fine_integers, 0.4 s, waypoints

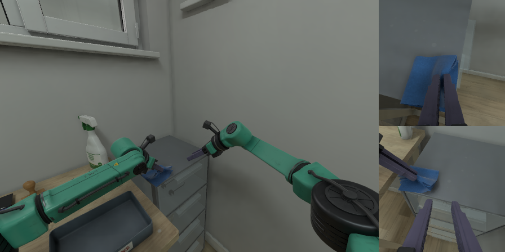R 685 -25 992, 43 63 -64, 83 -56 0, 32. L 679 121 932, 60 -30 -74, -45 -89 0, 6. Camera 148 -2 1323, 94 -2 -34, -2 -100 0
68491,-2533,99206,-22414,-11844,-10491,3203,67926,12091,93175,27076,-6489,10460,628

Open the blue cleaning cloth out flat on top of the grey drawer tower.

68806,-1953,98796,-22568,-11020,-10452,3503,67973,12070,93352,27074,-6569,10386,467
